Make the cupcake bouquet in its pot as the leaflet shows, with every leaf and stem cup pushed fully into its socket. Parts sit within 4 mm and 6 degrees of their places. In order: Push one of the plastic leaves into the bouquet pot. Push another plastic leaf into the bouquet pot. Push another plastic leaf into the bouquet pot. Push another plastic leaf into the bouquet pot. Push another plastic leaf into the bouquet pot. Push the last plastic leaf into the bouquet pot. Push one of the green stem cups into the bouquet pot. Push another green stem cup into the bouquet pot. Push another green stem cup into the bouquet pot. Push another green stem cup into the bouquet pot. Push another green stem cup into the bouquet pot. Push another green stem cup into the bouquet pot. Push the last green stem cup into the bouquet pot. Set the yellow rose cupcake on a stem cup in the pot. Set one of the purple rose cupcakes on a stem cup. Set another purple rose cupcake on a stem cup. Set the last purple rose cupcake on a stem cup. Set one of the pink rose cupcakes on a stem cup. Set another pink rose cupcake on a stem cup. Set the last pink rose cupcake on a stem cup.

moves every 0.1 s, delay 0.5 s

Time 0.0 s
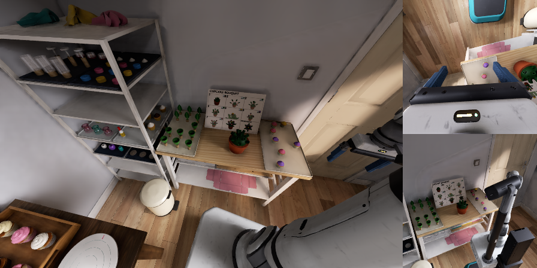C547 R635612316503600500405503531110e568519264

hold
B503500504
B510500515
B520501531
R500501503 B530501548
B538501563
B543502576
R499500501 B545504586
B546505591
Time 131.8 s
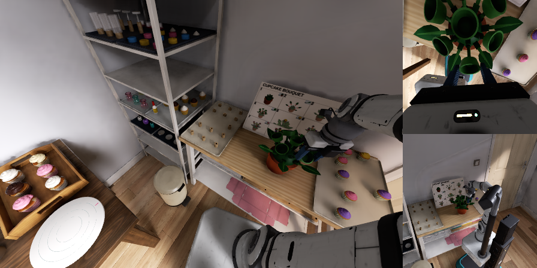C547 R599610321497600506600503494049e547517248

hold
R501504503
R501509506
R501509506
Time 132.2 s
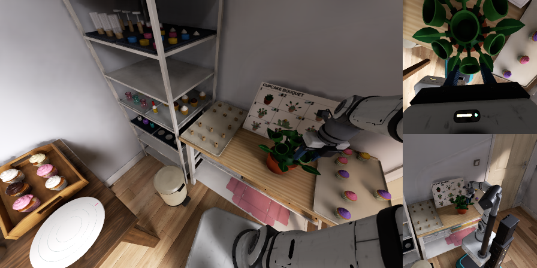C547 R599612322497600506600503494049e548517249

R500507504
R500504503
R500503503500500500514
R500502501500500500509
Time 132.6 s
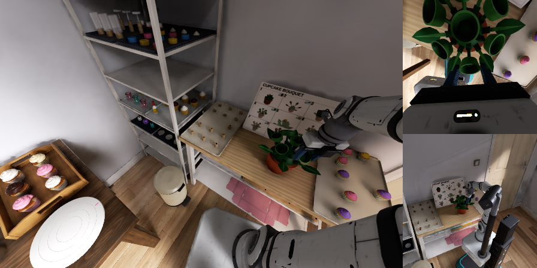C547 R599613323497600506600503494049e549517251

R500502501
hold
hold
hold
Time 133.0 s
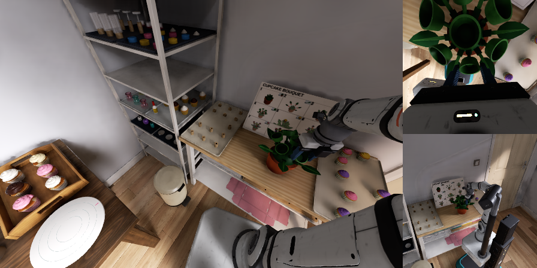C547 R599616325497600506600503494049e551517253

hold
hold
R500488499
R503477499500499500500
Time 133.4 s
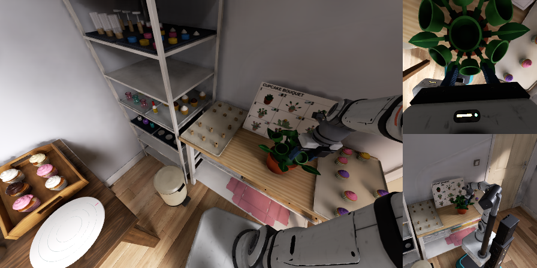C547 R599616325497600506600503494058e551517253

R517473502499493498500
R535477507497487497504
R551488513495481497500
R559498516494476496500
R561504517494475495500
R561506516494476495500
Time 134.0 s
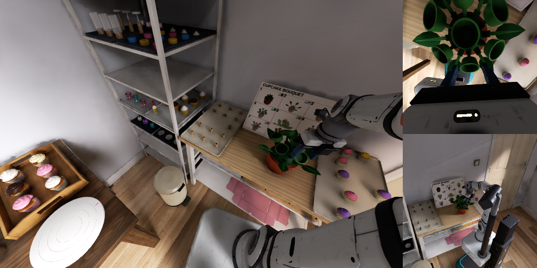C547 R600611325498600506600503495058e549517251

R562508516495477495500
R562510516495477495500
R562511515495478495500
R561513515496478495500
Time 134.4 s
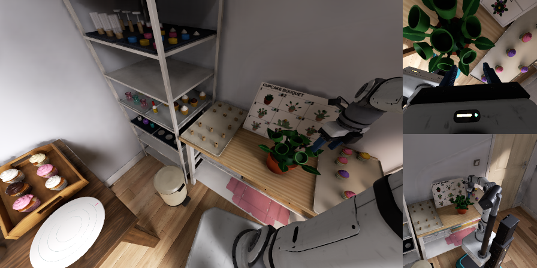C547 R622605331502600499596498526062e563519266

R562515516496477495500
R562516516495477495500
R561517517495477495500
R560519517495477495500
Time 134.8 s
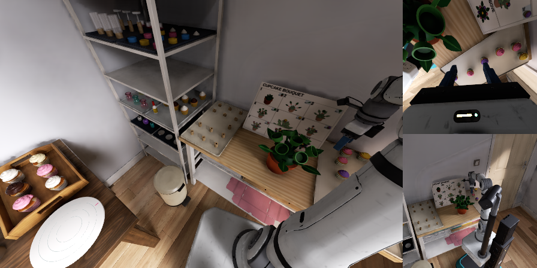C547 R649609339510599493581496558062e579526280

R559521516495477494500
R558525515496476494500
R554531512496476495500
R548537510495478495500
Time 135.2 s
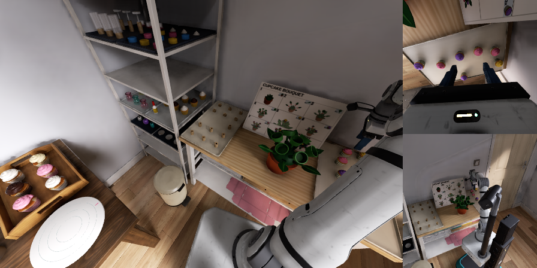C547 R672614345518598491561496579062e592535288

R537537507497484496500
R525534504499491497500
R514527501500496498500
R508521501
